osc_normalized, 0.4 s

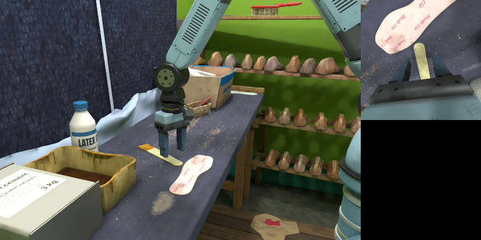R 521 412 41, -1 0 -100, -31 95 0, 56. Camera -236 721 403, 87 -38 -31, -40 -92 0

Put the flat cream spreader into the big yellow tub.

[0.005, -0.002, -0.037, 0.004, -0.006, -0.008, -0.19]
